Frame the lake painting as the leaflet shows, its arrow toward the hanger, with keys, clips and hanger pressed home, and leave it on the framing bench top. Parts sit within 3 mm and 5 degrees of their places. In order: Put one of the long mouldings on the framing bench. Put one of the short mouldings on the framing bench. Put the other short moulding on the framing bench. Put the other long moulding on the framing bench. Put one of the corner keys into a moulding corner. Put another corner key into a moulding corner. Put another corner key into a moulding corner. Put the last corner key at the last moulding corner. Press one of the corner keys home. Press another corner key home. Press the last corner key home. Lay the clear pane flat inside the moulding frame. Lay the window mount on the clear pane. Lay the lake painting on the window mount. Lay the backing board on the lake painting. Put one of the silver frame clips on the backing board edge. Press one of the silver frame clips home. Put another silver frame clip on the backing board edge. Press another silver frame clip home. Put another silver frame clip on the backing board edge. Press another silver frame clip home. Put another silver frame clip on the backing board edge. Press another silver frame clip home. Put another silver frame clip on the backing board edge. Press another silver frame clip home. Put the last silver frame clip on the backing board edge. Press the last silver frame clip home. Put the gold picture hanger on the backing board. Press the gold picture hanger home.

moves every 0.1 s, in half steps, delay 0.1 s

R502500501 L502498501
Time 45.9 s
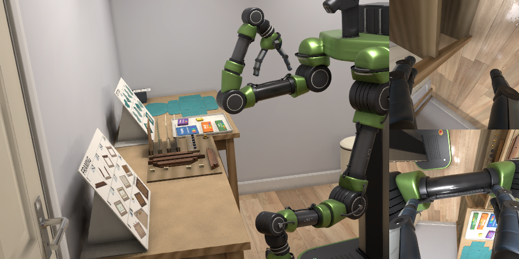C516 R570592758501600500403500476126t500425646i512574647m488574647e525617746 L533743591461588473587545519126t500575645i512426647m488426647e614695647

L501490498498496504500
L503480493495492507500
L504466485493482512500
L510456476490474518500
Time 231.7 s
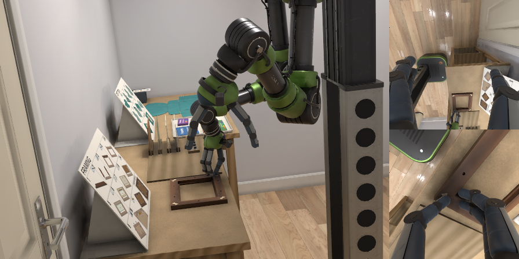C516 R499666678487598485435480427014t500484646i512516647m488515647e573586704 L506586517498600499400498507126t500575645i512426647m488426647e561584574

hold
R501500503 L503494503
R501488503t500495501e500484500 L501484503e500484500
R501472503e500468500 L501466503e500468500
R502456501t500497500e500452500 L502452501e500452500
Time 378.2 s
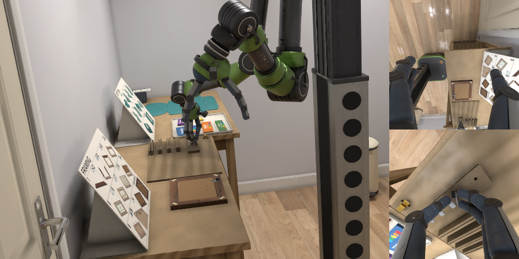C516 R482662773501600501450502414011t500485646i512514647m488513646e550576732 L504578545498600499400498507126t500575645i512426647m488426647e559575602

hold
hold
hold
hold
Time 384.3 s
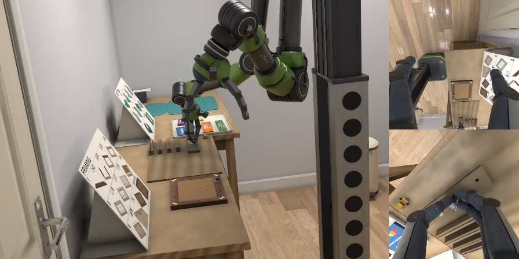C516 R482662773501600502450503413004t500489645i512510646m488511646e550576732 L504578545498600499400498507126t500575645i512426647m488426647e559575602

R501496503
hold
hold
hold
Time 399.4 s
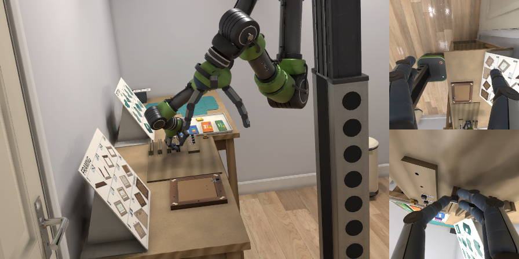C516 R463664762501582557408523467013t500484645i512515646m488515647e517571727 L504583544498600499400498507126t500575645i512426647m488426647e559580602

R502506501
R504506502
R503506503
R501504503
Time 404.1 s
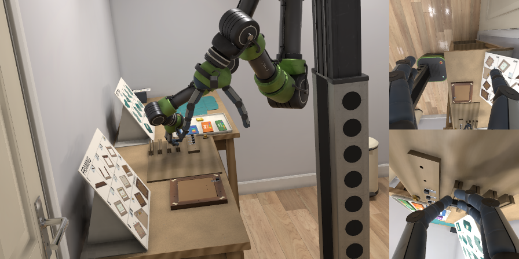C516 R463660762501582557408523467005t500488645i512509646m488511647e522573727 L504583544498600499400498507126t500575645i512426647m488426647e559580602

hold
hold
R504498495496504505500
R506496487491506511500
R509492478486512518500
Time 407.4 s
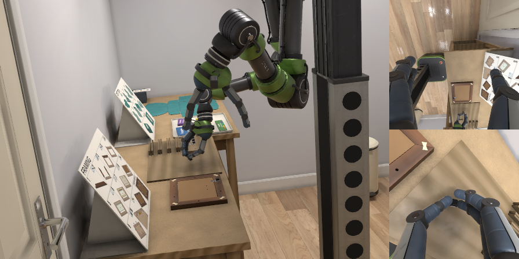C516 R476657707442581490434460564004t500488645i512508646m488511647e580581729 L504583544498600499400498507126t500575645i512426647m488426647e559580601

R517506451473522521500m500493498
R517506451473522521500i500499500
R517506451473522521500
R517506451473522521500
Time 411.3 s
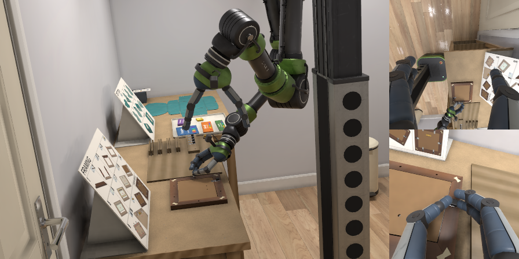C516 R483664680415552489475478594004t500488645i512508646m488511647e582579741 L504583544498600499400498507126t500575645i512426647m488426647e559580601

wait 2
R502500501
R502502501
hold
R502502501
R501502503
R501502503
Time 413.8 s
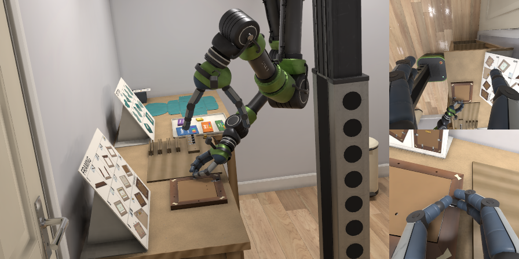C516 R483666680415552489475478594004t500488645i512508646m488511647e581580741 L504583544498600499400498507126t500575645i512426647m488426647e559580601

Rt500498500i500503500m500502500
Rt500496500i500504500m500503500
Rt500496500i500504500m500504500
Ri500504500
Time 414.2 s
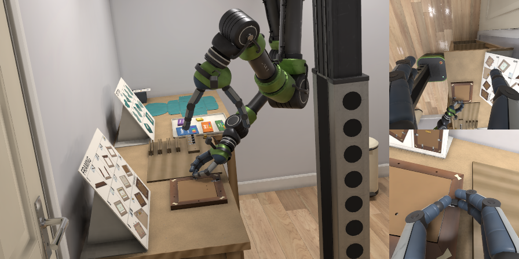C516 R483666680415552489475478594009t500486645i512510646m488513647e581580741 L504583544498600499400498507126t500575645i512426647m488426647e559580601

Ri500504501
hold
Rm500500499
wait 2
R501494503 L501494503
R501484503e500484500 L501482503e500484500
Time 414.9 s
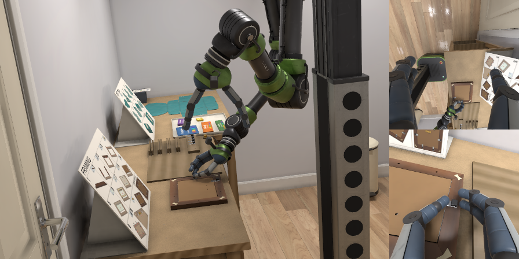C516 R483666680415552489475478594015t500483645i512515647m488516646e581580741 L504583544498600499400498507126t500575645i512426647m488426647e559580601

R501472503e500472500 L501470503e500472500
R502466501e498464499 L504466502e501464503
R502474501e498474499 L504476502e501474503
hold
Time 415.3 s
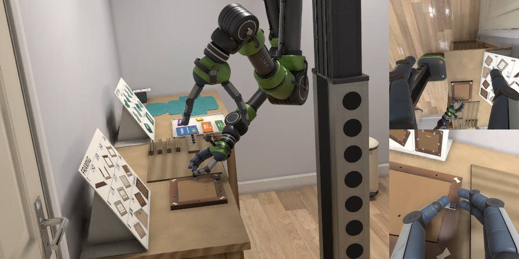C516 R483663680415552489475478594015t500483645i512515647m488516646e581576741 L504579544498600499400498507126t500575645i512426647m488426647e559577601

hold
hold
R500498500500498496500
R499498502503496488500
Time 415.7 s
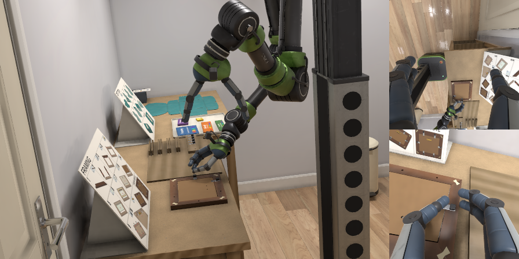C516 R483661680415552489475478594015t500483645i512515647m488516646e581575741 L504578544498600499400498507126t500575645i512426647m488426647e559575602

R497498503505494478500
R498498506509492469500
R494498508511492465500
R494498508511492464500
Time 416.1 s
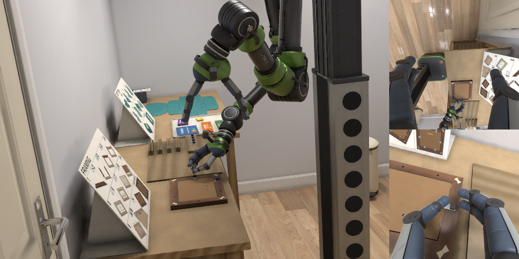C516 R482661680421560488470479593015t500483645i512515647m488516646e581575739 L504578544498600499400498507126t500575645i512426647m488426647e559575602

R494498508511492464500
R494498508512490462500
R494498508512490462500
R492498508511490464500
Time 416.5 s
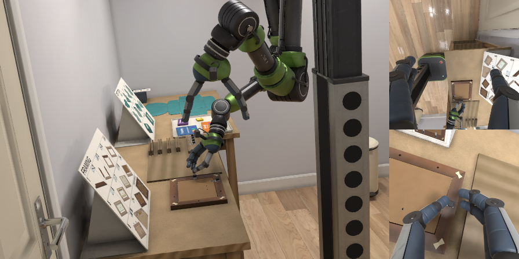C516 R481661681436576488461481590015t500483645i512515647m488516646e579575736 L504578544498600499400498507126t500575645i512426647m488426647e559575602

R493498506511490464500
R493498506511490464500
R493498506510490463500
R493500506510492463500
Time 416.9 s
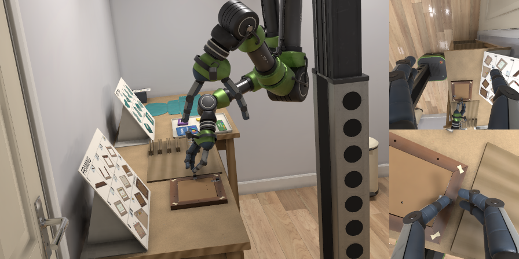C516 R480661682456589490451485586015t500483645i512515647m488516646e569577731 L504578544498600499400498507126t500575645i512426647m488426647e559575602

R493500506510492463500
R493500506512490462500
R493500506512490462500
R493500506511490464500
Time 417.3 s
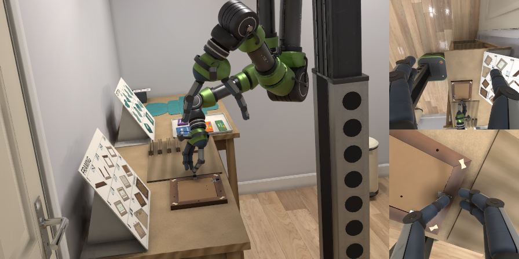C516 R479662683474596493445491583015t500483645i512515647m488516646e561577727 L504578544498600499400498507126t500575645i512426647m488426647e559575602

R494500504510492467500
R496500505508492471500
R496504505507494479500
R498506506504496486500
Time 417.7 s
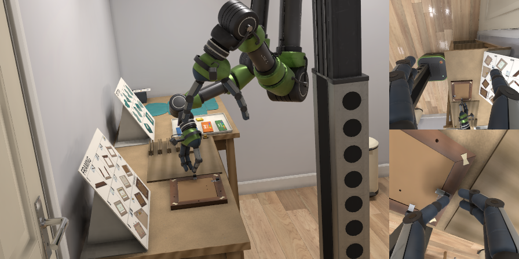C516 R479662683495600498439498579015t500483645i512515647m488516646e547576723 L504578544498600499400498507126t500575645i512426647m488426647e559575602

hold
R501502503
hold
R502500501500500500500
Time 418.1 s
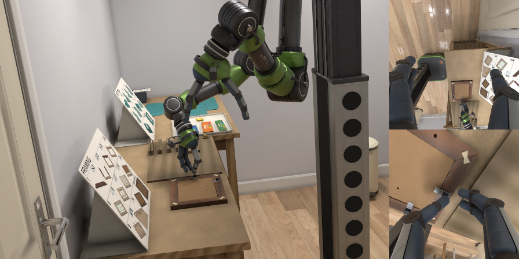C516 R478663684499600499438500578015t500483645i512515647m488516646e544575722 L504578544498600499400498507126t500575645i512426647m488426647e559575602

hold
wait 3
R502502501
R502504501
hold
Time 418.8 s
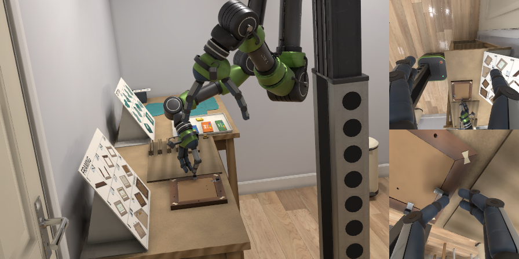C516 R478664684499600499438500578015t500483645i512515647m488516646e544575722 L504578544498600499400498507126t500575645i512426647m488426647e559575602

R501504503
R501504503
R502504501
R502504501
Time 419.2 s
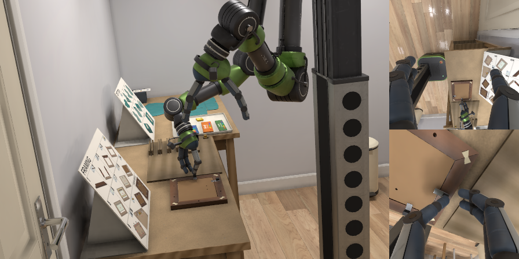C516 R478664684499600499438500578015t500483645i512515647m488516646e544575722 L504578544498600499400498507126t500575645i512426647m488426647e559575602

R502506501
R501506503
R501508503t500499501
hold
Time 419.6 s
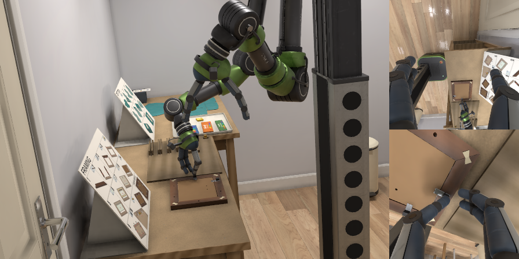C516 R478665683499600499438500578015t500484645i512515647m488516646e543575722 L504578544498600499400498507126t500575645i512426647m488426647e559575602

R501510503t500498501
R501512503
R501514503
R501514503
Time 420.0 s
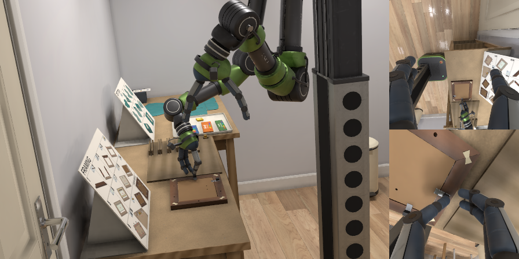C516 R478665683500600499438501578014t500484644i512515647m488516646e543575722 L505578544498600499400498507126t500575645i512426647m488426647e559575602

R501500503500500500500t500497502
hold
hold
Rt500497502
hold
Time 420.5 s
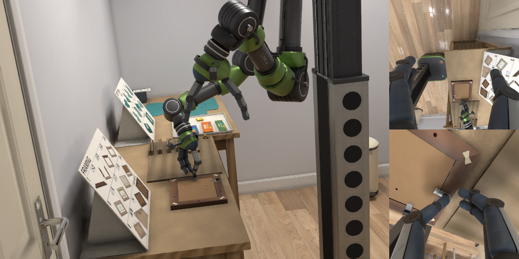C516 R478665684500600499438501578015t500483645i512515647m488516646e543575722 L504578544498600499400498507126t500575645i512426647m488426647e559575602

hold
R503486508503498503500t500499501m500499501
R501470518503492503500t500499500m500499500
R495468537505480504500t500500499m500499500
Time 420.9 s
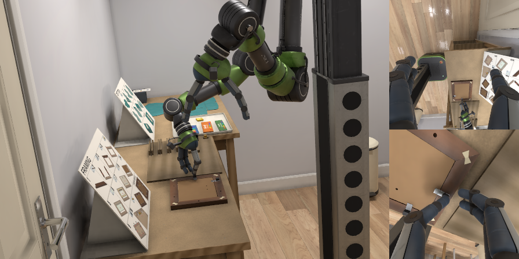C516 R478664684500600499438501578016t500483646i512515647m488516646e543575722 L504578544498600499400498507126t500575645i512426647m488426647e559575602

R490478553507468505500t500501499
R491492561507460505500t500501499
R490496559505454504500
R491498555504452502500t500501500
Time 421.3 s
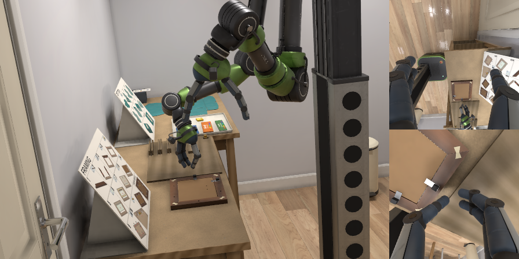C516 R477660691497600502427496568015t500483646i512515647m488515646e545575723 L504578544498600499400498507126t500575645i512426647m488426647e559575602

R491498551504452502500
R494500550503452503500
R494498550503454503500
R496498550503452503500
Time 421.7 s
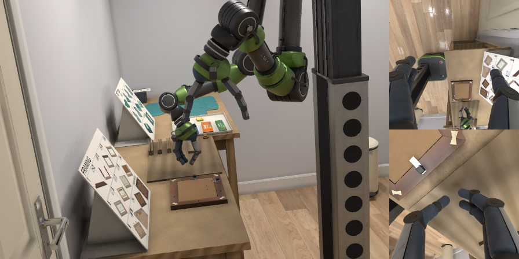C516 R475660699495600502411494546014t500484646i512515647m488515646e543575723 L504578544498600499400498507126t500575645i512426647m488426647e559575602

R496498550503452503500
R495498552503452503500
R495500552501454503500
R495500552502454501500
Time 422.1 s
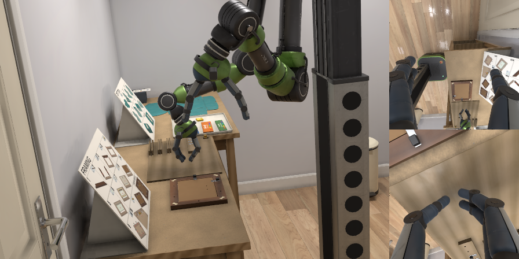C516 R474660708492600501402492517014t500484646i512515647m488515647e542575724 L504578544498600499400498507126t500575645i512426647m488426647e559575602

R496500550502452501500
R496500550504452502500
R498500549501452503500
R499498552501452503500
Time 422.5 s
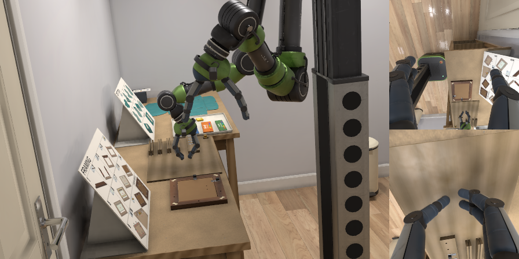C516 R473660716491600499401491490014t500484646i512515647m488515646e542575725 L504578544498600499400498507126t500575645i512426647m488426647e559575602

R499498552502452501500
R499498552502452501500
R500498550502454501500
R500498550500454500500
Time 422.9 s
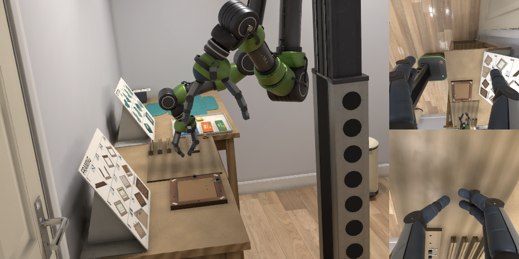C516 R473660723491600497406490466014t500484646i512515647m488515646e543575726 L504578544498600499400498507126t500575645i512426647m488426647e559575602

R502498551502454501500
R502498551502452501500
R504500552502452501500
R504498552502452501500
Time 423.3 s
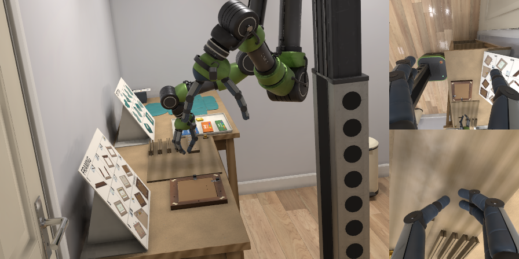C516 R473660732492600495420490440014t500484646i512515647m488515647e546576728 L504578544498600499400498507126t500575645i512426647m488426647e559575602

R506498553503452499500
R506498551503452499500
R506498551503452499500
R506498553502454501500
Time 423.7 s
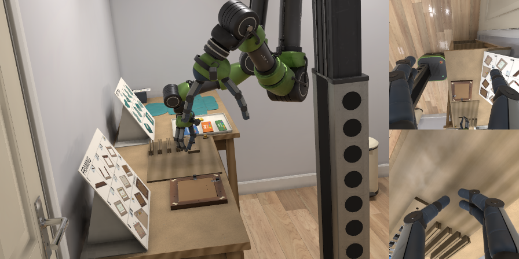C516 R474660740494600493440491421014t500484646i512515647m488515646e549576728 L504578544498600499400498507126t500575645i512426647m488426647e559575602

R508498551502454501500
R510500552503452499500
R510500552503452499500
R510500552504452500500
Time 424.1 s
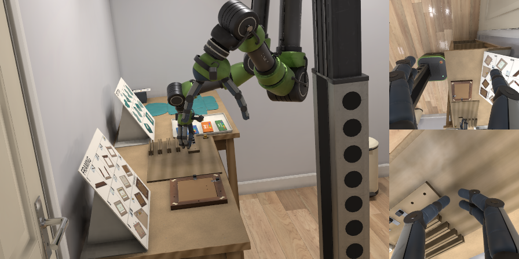C516 R475660749497600492463492407014t500484646i512515647m488515646e553577729 L504578544498600499400498507126t500575645i512426647m488426647e559575602

R510500552504454500500
R510498552504452500500
R510498552504452502500
R513500551504452502500
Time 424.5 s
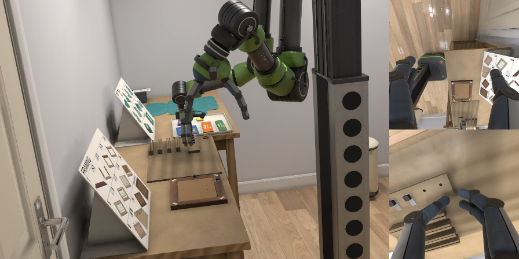C516 R476660757499600494489494401014t500484646i512515647m488515646e557577729 L504578544498600499400498507126t500575645i512426647m488426647e559575602

R513500551504454502500
R513498551504454502500
R513498551506454501500
R515498552506452501500
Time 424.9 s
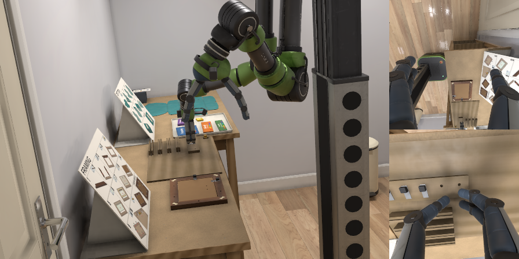C516 R478660765500600495513495401014t500484646i512515647m488515646e560577729 L504578544498600499400498507126t500575645i512426647m488426647e559575602

R515498552506454501500
R517500557506458501500
R517502557507464499500
R514508549507476499500
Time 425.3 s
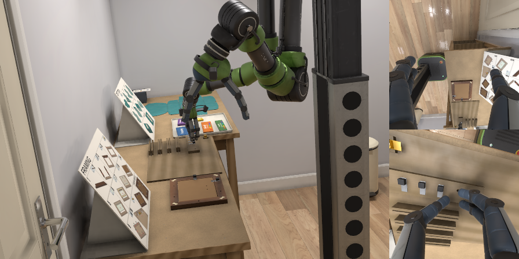C516 R480660773501600498538498408014t500484646i512515647m488515646e563577728 L504578544498600499400498507126t500575645i512426647m488426647e559575602

R509512534505486498500
R505512518
hold
hold
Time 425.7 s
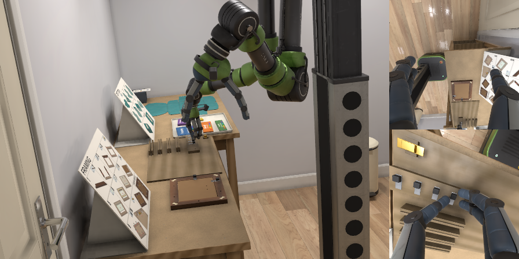C516 R482661780503600501548500412014t500484646i512515647m488515646e562577728 L504578545498600499400498507126t500575645i512426647m488426647e559575602

hold
hold
R502500501500498500500
hold
R502504501
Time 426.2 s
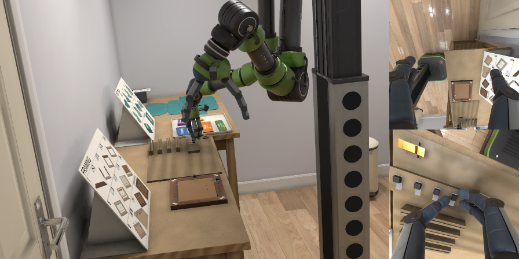C516 R482662780503600501549500413014t500484646i512515647m488515646e562577728 L504578544498600499400498507126t500575645i512426647m488426647e559575602

R502506501
R500510500500498500500
R499510502
R499510502
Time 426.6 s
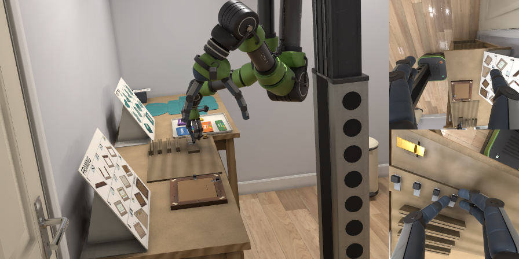C516 R482663780503600501550500413014t500484646i512515647m488515646e562577728 L504578544498600499400498507126t500575645i512426647m488426647e559575602

R502510501
R502510501
R502510501
R502508501
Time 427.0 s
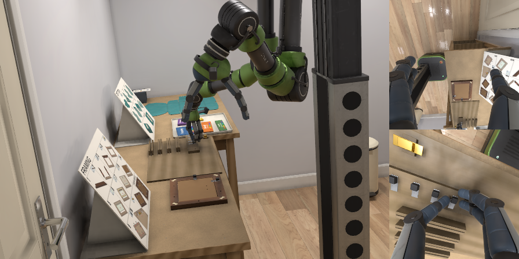C516 R482665780503600501550500413014t500484646i512515647m488515647e561577729 L504578545498600499400498507126t500575645i512426647m488426647e559575602

R502506501
R502504501
hold
R502502501
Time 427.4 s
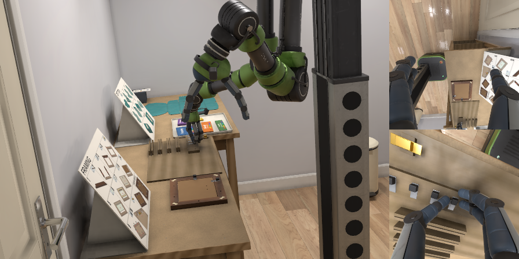C516 R482666780503600502550500413014t500484646i512515647m488515646e560577729 L504578544498600499400498507126t500575645i512426647m488426647e559575602

R502502501
R502504501
hold
R502500501
hold
hold
Rt500499500
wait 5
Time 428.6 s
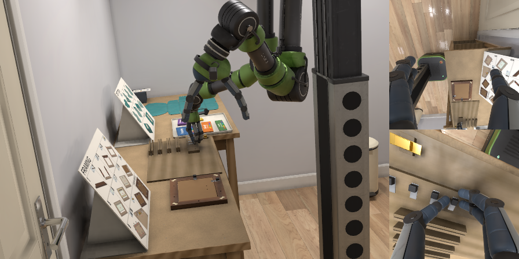C516 R482666780503600502550500413014t500484645i512515647m488515646e560577729 L504578544498600499400498507126t500575645i512426647m488426647e559575602

Rt500504500i500495500m500495500
hold
R500500500t500505500i500495500
Rt500502499i500498499
Rt500504498i500497498m500496498
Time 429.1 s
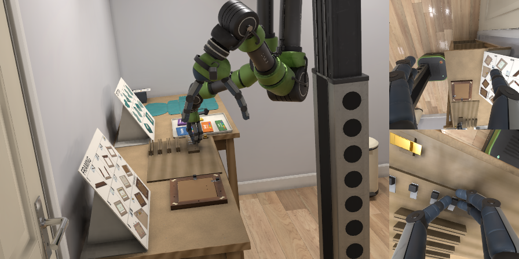C516 R482666780503600502550500413006t500488645i512510647m488512647e560577729 L504578544498600499400498507126t500575645i512426647m488426647e559575602

hold
Rt500504498i500497499m500495498
Rt500504499
hold
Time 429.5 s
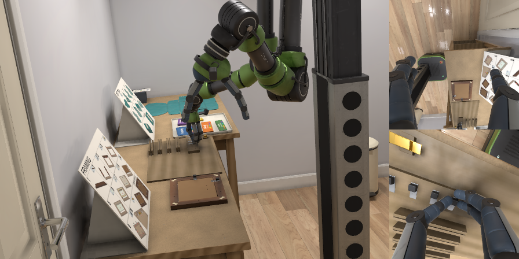C516 R482666780503600501550500413004t500489644i512508645m488512646e560577729 L504578545498600499400498507126t500575645i512426647m488426647e559575602

hold
Rt500503499
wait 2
R502498501
R502496501
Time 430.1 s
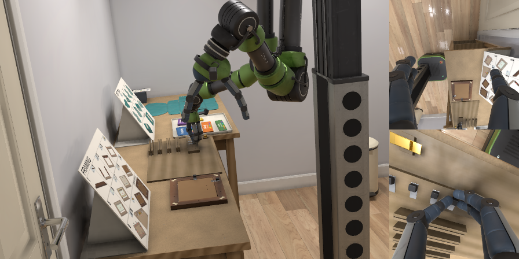C516 R482666780503600502550500413003t500489645i512507645m488512646e560577729 L504578544498600499400498507126t500575645i512426647m488426647e559575602

R502494501
R502492501
R502492501
R502490501
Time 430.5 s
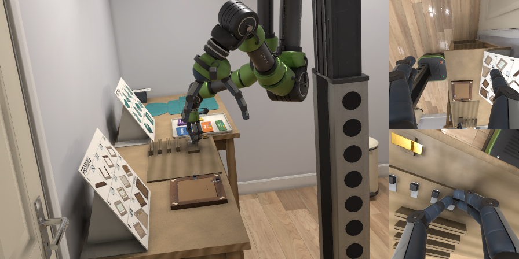C516 R482665780503600502550500413003t500489645i512507645m488512646e560577729 L504578545498600499400498507126t500575645i512426647m488426647e559575602

R502490501
R502488501
R502488501
R502486501
